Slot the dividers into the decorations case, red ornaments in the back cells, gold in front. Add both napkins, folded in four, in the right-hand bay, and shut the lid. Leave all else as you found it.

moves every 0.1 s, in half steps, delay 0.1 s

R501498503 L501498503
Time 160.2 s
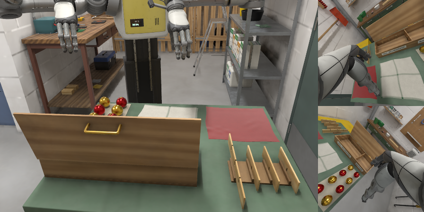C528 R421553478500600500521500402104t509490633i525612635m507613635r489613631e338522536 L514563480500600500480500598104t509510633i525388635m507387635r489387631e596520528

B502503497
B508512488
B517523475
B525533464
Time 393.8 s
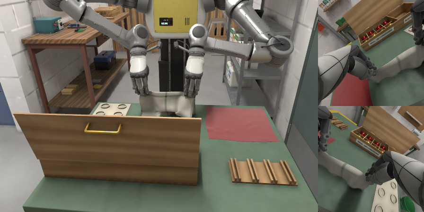C528 R482607482508600503488504401000t517543635i526553635m507553636r489552632e404511512 L526607477492600505513496599000t517459635i526448635m508445637r489448632e621573503

R498510481509500500500t506544475 L500510482507500499500t506455475
R498506486504500500500t506544475 L499508488506500501500t506455475
Rt506544475e504494497 L498502495t506455475
Rt506544475 Lt506455475
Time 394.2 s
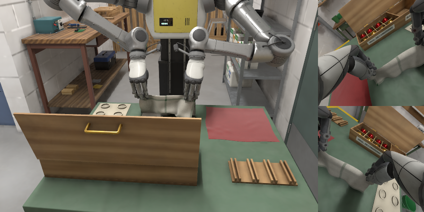C528 R482608479509599507488508401000t517543635i526553635m507553636r489552632e405510512 L526608474492599509513492599000t517459635i526448635m508445637r489448632e621572502

Rt506544475 L501498503t506455475
Rt506544475 Lt506455475
Rt506544475 Lt506455475
Rt506544475 Lt506455475
Rt506544475 Lt506455475
Rt506544475 Lt506455475
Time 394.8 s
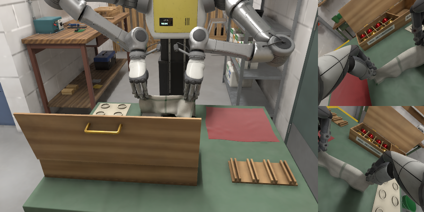C528 R482608479509599507488508401000t517543635i526553635m507553636r489552632e405510511 L526608474492599509513492599000t517459635i526448635m508445637r489448632e621572503

Rt506544475 Lt506455475
Rt506544475 Lt506455475
Rt506544475 Lt506455475
Rt506544475 Lt506455475
Rt506544475 Lt506455475
Rt506544475 Lt506455475
Rt506544475 Lt506455475
Rt506544475 Lt506455475
Rt506544475 Lt506455475
R501498503t506544475 L501496503t506455475
R501488507t506544475 L501488507501498498500t506455475
R501478512500502500500t506544475 L501478512t506455475
R502468519t506544475 L500468518t506455475
R502460523t506544475 L503460521498500499500t506455475
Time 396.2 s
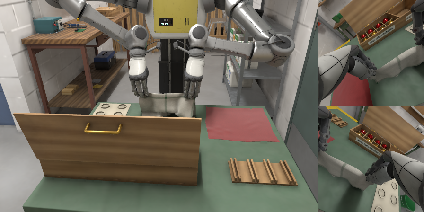C528 R482605481509599507487508401000t517543635i526553635m507553636r489552632e404508512 L526605476493599509512492599000t517459635i526448635m508445637r489448632e620571502

R502458523t506544475 L504458524t506455475
R503462521t506544475e504466506 L503462521t506455475
R505472513t506544475e505472503 L500472513t506455475
R502482505t506544475 L500482504t506455475
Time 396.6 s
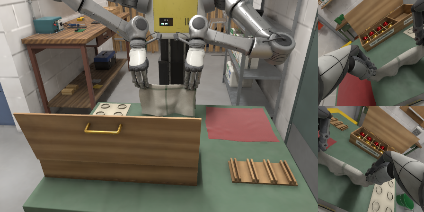C528 R483597485509599507487508401000t517543635i526553635m507553636r489552632e404501514 L527597480493599508512493599000t517459635i526448635m508445637r489448632e619569500

R500494496t506544475 L500494496t506455475
R498502486t506544475 L499504488t506455475
R498510481t506544475 L498510481t506455475
R497512479t506544475 L498512477t506455475
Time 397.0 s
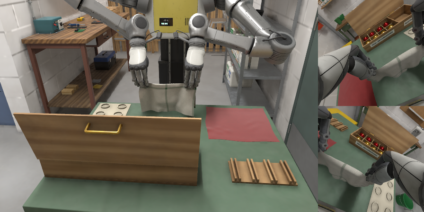C528 R482597482509599507487508401000t517543635i526553635m507553636r489552632e404501514 L527598477493599509512492599000t517459635i526448635m508445637r489448632e619569499

R496512476t506544475 L498510477t506455475e502492496
R496510476t506544475 L498510477t506455475
R497510479t506544475 L498510477t506455475
R497508479t506544475 L497508479t506455475
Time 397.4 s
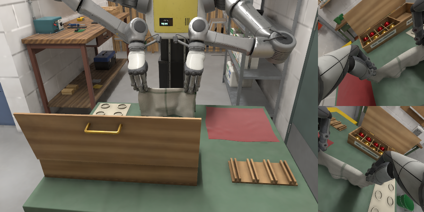C528 R481600477509599507487508401000t517543635i526553635m507553636r489552632e404503513 L526600472493599509512492599000t517459635i526448635m508445637r489448632e619568499

R499506484t506544475 L499506484t506455475
R499504488t506544475 L499504488t506455475
R501500494t506544475 L501502494t506455475
R501498498t506544475 Lt506455475
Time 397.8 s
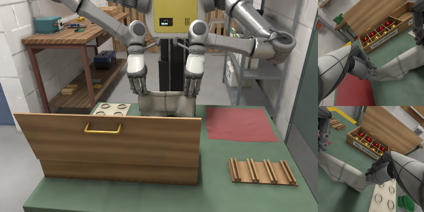C528 R481601474509599507487508401000t517543635i526553635m507553636r489552632e405504513 L526601468493599509512492599000t517459635i526448635m508445637r489448632e619568499

Rt506544475 Lt506455475
Rt506544475 Lt506455475
Rt506544475 Lt506455475
Rt506544475 Lt506455475
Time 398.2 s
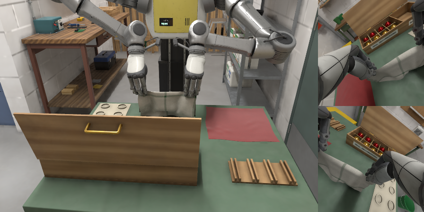C528 R481601474509599507487508401000t517543635i526553635m507553636r489552632e405504513 L526601468493599509512492599000t517459635i526448635m508445637r489448632e619568499

Rt506544475 Lt506455475
R501498503t506544475 Lt506455475
Rt506544475 Lt506455475
Rt506544475 Lt506455475
Rt506544475 Lt506455475
Rt506544475 Lt506455475
Rt506544475 Lt506455475
Rt506544475 Lt506455475
Rt506544475 Lt506455475
Rt506544475 Lt506455475
Rt506544475 Lt506455475
Rt506544475 Lt506455475
Rt506544475 Lt506455475
Rt506544475 Lt506455475
Rt506544475 Lt506455475
Rt506544475 Lt506455475
Rt506544475 Lt506455475
Rt506544475 Lt506455475
Rt506544475 Lt506455475
R501502507500498500500t506544475 L499502506t506455475
R501504512t506544475e501500498 L498504513502500501500t506455475
R501508516t506544475 L500508518t506455475
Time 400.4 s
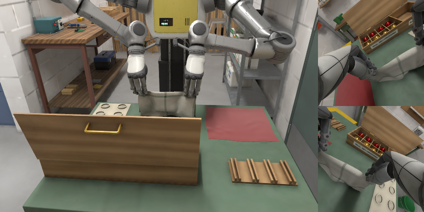C528 R481602475509599507488508401000t517543635i526553635m507553636r489552632e405504513 L525602469493599509512492599000t517459635i526448635m508445637r489448632e619568499

R503512517t506544475 L502512519t506455475
R502516519t506544475 L503516517t506455475
R501516516t506544475 L502516514t506455475
R501518512503500499500t506544475 L502516510503500499500t506455475
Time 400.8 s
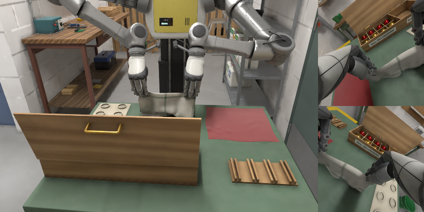C528 R482605478509599507488508401000t517543635i526553635m507553636r489552632e405507512 L526605473493599509512492599000t517459635i526448635m508445637r489448632e620571501

R500516504505500498500t506544475 L502516505505500498500t506455475
R500516496507500499500t506544475 L500516496507500499500t506455475
R499516488507500499500t506544475 L499516488507500499500t506455475
R498518481509500500500t506544475 L498516481509500500500t506455475
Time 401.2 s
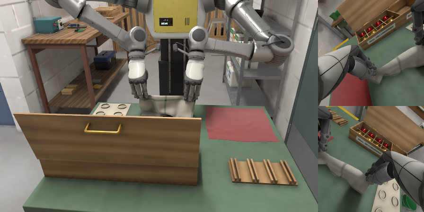C528 R482609477510599512488513402000t517543635i526553635m507553636r489552632e405509512 L526609472494599514512487598000t517459635i526448635m508445637r489448632e619572501

R499518479510500498500t506544475e516494490 L497518479509500500500t506455475
R499518479510500498500t506544475e516496490 L497518479509500500500t506455475
R497514483507500499500t506544475 L499514484507500499500t506455475
Rt506544475 L502506492t506455475
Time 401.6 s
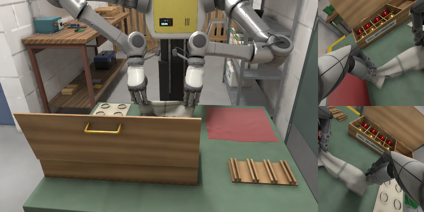C528 R481613473510598519488520403000t517543635i526553635m507553636r489552632e408508510 L525613468495598521512480597000t517459635i526448635m508445637r489448632e618571500

R500500500t506544475 Lt506455475
Rt506544475 Lt506455475
Rt506544475 Lt506455475
Rt506544475 L499500502t506455475
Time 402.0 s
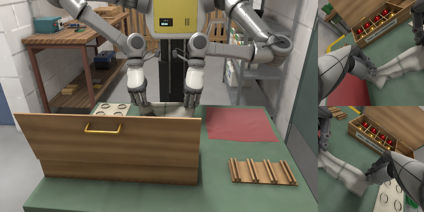C528 R481613473511598519488520403000t517543635i526553635m507553636r489552632e408509510 L525613467495598521512480597000t517459635i526448635m508445637r489448632e618571500

Rt506544475 Lt506455475
Rt506544475 Lt506455475
Rt506544475 Lt506455475
Rt506544475 Lt506455475
Rt506544475 L501498503t506455475
Rt506544475 Lt506455475
Rt506544475 Lt506455475
Rt506544475 Lt506455475
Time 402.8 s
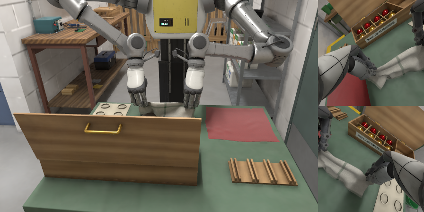C528 R481613473511598519488520403000t517543635i526553635m507553636r489552632e408509510 L525613467495598521512480597000t517459635i526448635m508445637r489448632e618572500

Rt506544475 Lt506455475
Rt506544475 Lt506455475
Rt506544475 Lt506455475
R502494505t506544475 L500494504t506455475
R503482512t506544475 L502484514t506455475e502488496
R502468523t506544475 L504470524t506455475
R503454535t506544475 L503456535t506455475
R505448545t506544475 L504446542t506455475
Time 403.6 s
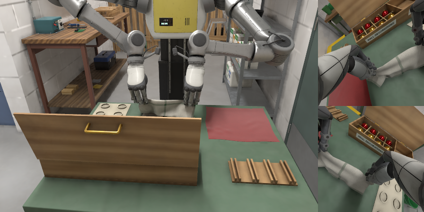C528 R481609476511598518488520403000t517543635i526553635m507553636r489552632e406505512 L526609470494598521512480597000t517459635i526448635m508445637r489448632e619569500

R506444547t506544475 L504442546t506455475
R506448547502500501500t506544475e498456513 L505446545t506455475
R505458540t506544475 L505458540t506455475
R504472529t506544475 L503470530t506455475
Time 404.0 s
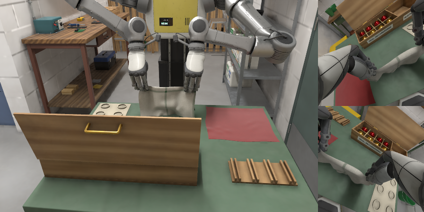C528 R483598485511598518488520403000t517543635i526553635m507553636r489552632e405497515 L527598479494598520512481597000t517459635i526448635m508445637r489448632e619567498

R501486516t506544475 L501484516t506455475
R499498502t506544475 L499496502t506455475
R500506487t506544475 L498506486t506455475
R498510477t506544475 L498510477t506455475
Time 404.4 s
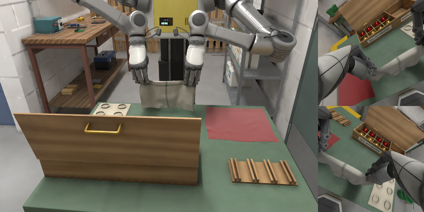C528 R483596487511598519488520403000t517543635i526553635m507553636r489552632e405496515 L527596482495598521512480597000t517459635i526448635m508445637r489448632e619566498

R496512471t506544475 L498512472t506455475
R497514470t506544475 L497512470t506455475
R498514468t506544475 L496514467t506455475
R496512467t506544475e513506491 L496514467t506455475
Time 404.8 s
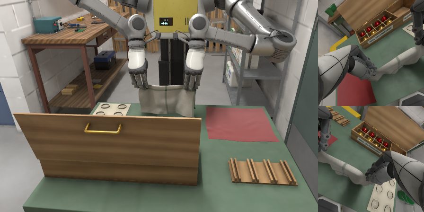C528 R482598481510598519488520403000t517543635i526553635m507553636r489552632e405497514 L526599476495598521512480597000t517459635i526448635m508445637r489448632e619566498

R496512467t506544475 L496514467t506455475e498496495
R496514467t506544475 L498514468t506455475
R496516467500500500500t506544475 L497516465500498500500t506455475
R495518464t506544475 L497518465502498501500t506455475
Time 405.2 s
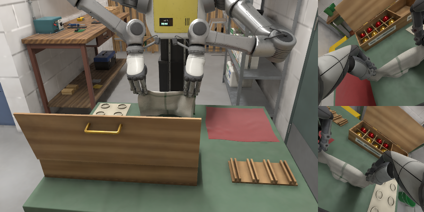C528 R481602473510598519488521403000t517543635i526553635m507553636r489552632e408499512 L525602468495598521512480597000t517459635i526448635m508445637r489448632e617566497

R495520464503500499500t506544475 L495520464502500501500t506455475
R495524464t506544475 L498524463502500501500t506455475
R495528464503502499500t506544475 L497528465503500499500t506455475
R497532465504502500500t506544475e523518480 L496532467504500500500t506455475
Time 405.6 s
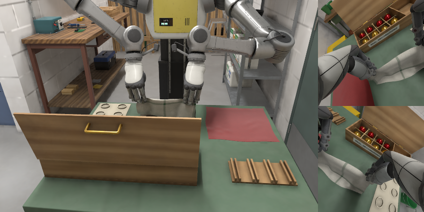C528 R480607465511597522488523403000t517543635i526553635m507553636r489552632e410503509 L524608460495597523512477597000t517459635i526448635m508445637r489448632e615566496

R496536467504500500500t506544475e528518478 L496536467504500500500t506455475
R495538469504500500500t506544475e522524482 L498538468504500500500t506455475
R496540471504500500500t506543475e522532482 L498540472504500500500t506455475
R497538474503500499500t506543475e519530485 L497538474t506455475
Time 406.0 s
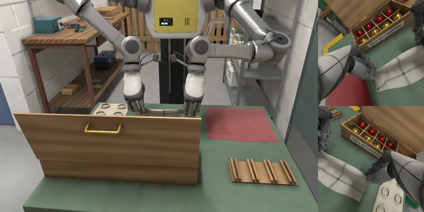C528 R479615458511596526488527405000t517543635i526553635m507553636r489552632e414507506 L524616452496596528512473596000t517459635i526448635m508445637r489448632e612568496

R498538477503500499500t506543475 L498540477503498499500t506455475
R497536479503500499500t506543475 L499538479504498500500t506455475
R498532481t506543475 L498532481t506455475
R498526486t506543475 L498524486t506455475
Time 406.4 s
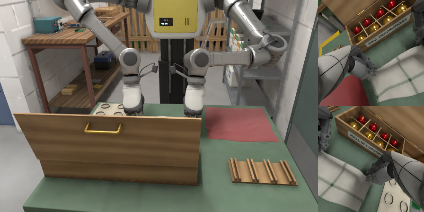C528 R479624453512595529489530405000t517543635i526553635m507553636r489552632e418513503 L523624447496595531511470595000t517459635i526448635m508445637r489448632e609570496

R499518493t506543475 L500518491t506455475
R499510497t506543475 L500510496t506455475
R500502500t506543475 Lt506455475
R500500500t506543475 Lt506455475
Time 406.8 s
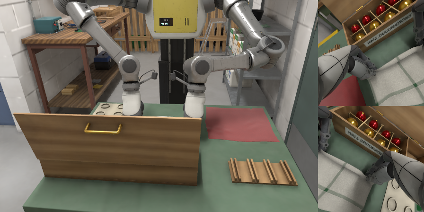C528 R478627451512595529488530405000t517543635i526553635m507553636r489552632e418515502 L523628445496595531511470595000t517459635i526448635m508445637r489448632e608571496

Rt506543475 Lt506455475
Rt506543475 Lt506455475
Rt506543475 L501498503498500499500t506455475
R501500507489500504500t506543475 L502500505487502498500t506455475
R501502512477500507500t506543475 L501502512476502499500t506455475
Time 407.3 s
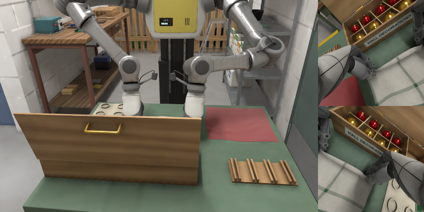C528 R478628450512595528488530405000t517543635i526553635m507553636r489552632e419516502 L523628445496595530511470595000t517459635i526448635m508445637r489448632e608571496

R503504517468500507500t506543475e476542513 L501504516466502501500t506455475e507516512
R502504519464500505500t506543475 L502506519465502503500t506455475e523526527
R502506519464500505500t506543475 L503506517464500505500t506455475e521534535
R501506516467500504500t506543475 L503506517466500506500t506455475
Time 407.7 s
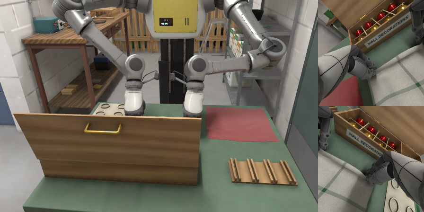C528 R479628452506600506488506401000t517543635i526553635m507553636r489552632e412525506 L523628447495600507512494599000t517459635i526448635m508445637r489448632e613577502

R501504512474500503500t506544475 L500504513474500503500t506455475
R500504509484500501500t506543475 L500504509486500502500t506455475
Rt505536481i494481490m498490493r500502500 L500502504493500501500t505462481i494518490m498513492r500498500
Rt502517493i498497498m499500497r500507500 Lt502481492i498502498m499503496r500493500
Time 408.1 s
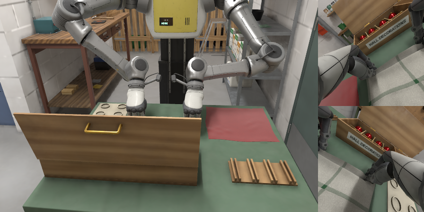C528 R479629454504599490488491401000t517543635i526553635m507553636r489552632e410531508 L523629448493599491512509599000t517459635i526448635m508445637r489448632e615581506

R498502504498500499500t500499499i500509501m501509499r500512501 Lt500499498i500490501m499494498r500488501
Rt499494500i499511501m502510501r500509500 Lt499503500i500489501m498493499r500491500
Rt499491501i499506499m502510501r500506500 Lt499505500i499492499m498494499r500494500
Rt499492501m501505501 Lt499506501i499496499m499496500
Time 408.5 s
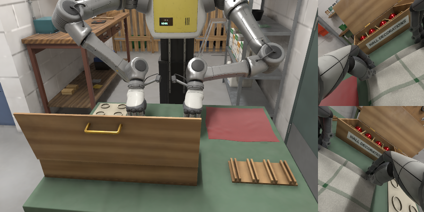C528 R479629454505599489488490401004t517542634i525563636m506561635r489562632e410532508 L523629448493599491512510599004t517459634i525438636m507439635r489438632e615581506

Ri500499499m500501500 Lt499505501i500500499m500499500
Rt499497500 Lt499506501i500499501m500499501r500498500
R501498503t499494500i500503500m500503500r500504500 L501498503t499508500i500497500m500497500r500496500
Rt499493500 Lt499508500i500497500
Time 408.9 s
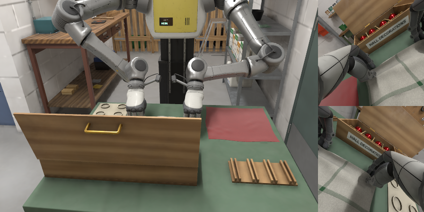C528 R479629454505599489488490401010t516537634i525563635m506564635r489564632e410532508 L523629448493599491512510599011t516463634i525436635m506436635r489436632e615581506

hold
Rm500501500 Lt499505500i500498500m500498500r500498500
R501498503t499494500i500504500m500504500r500504500 L500498504t499507500i500495500m500495500r500495500
Rt499493500i500505500m500504500r500505500 Lt499507500
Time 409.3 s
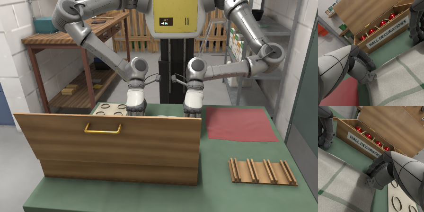C528 R479629454505599489488490401019t515532634i525567635m507567636r489568632e410532508 L523629448493599491512510599020t515469634i525433635m506433635r489432632e615581506

hold
Lt499505500i500497500m500497500r500497500
R501498503t499495500i500504500m500504500r500504500 Lt499506500i500495500m500495500r500496500
R500498504t499494500i500504500m500505500
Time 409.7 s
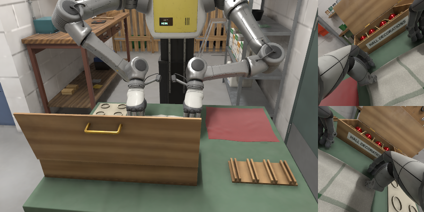C528 R479629454505599489488490401029t515526634i525572635m507571636r489572632e410532508 L523629449493599491512510599031t514475634i525428635m506428635r489427632e615581506

L501498503
R499498502i500502500r500502500 Lt499505500i500497500m500497500r500496500
Rt499495500i500504500m500504500r500505500 Lt499506500i500496500m500496500r500495500
Rt499494500i500505500m500504500 L501498503
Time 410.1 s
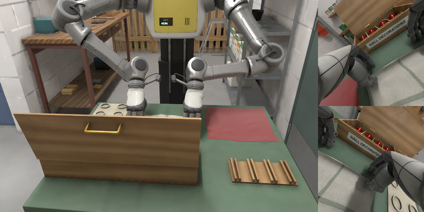C528 R479629454505599489488490401038t514522634i525576635m507576636r489576632e410531508 L523629449493599491512510599040t514480634i525423635m506423635r489422632e615581506

R501498503
Lt499504500i500497500m500497500r500497500
R500498504t499495500i500504500m500504500r500504500 Lt499505500i500495500m500495500r500496500
Rt499495500i500504500m500505500r500505500 L501498503
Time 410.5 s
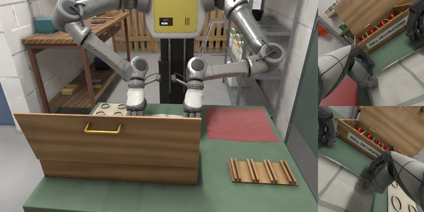C528 R479629454505599489488490401047t513517634i525580635m507580636r489581632e410531508 L523629449493599491512510599048t513484633i525419635m506419635r489418632e615581506

hold
Li500498500m500498500r500497500
Rt499495500i500504500m500504500r500504500 L501498503t499505500i500496500m500496500r500495500
R501498503t499495500i500505500m500504500
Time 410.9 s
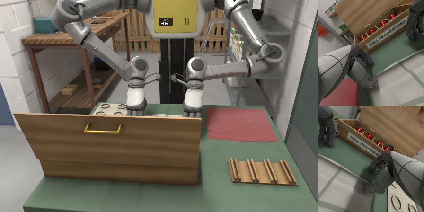C528 R479629454505599489488490401054t513514634i525584635m507585636r489585632e410531508 L523629449493599491512510599055t513487633i525415635m506415635r489414632e615581506

Rt499495500i500504500
L501498503t500501500
Rt500498500 Lt500500501
R499498502t500499500 Lt500499501
Rt500500499 Lt500498500
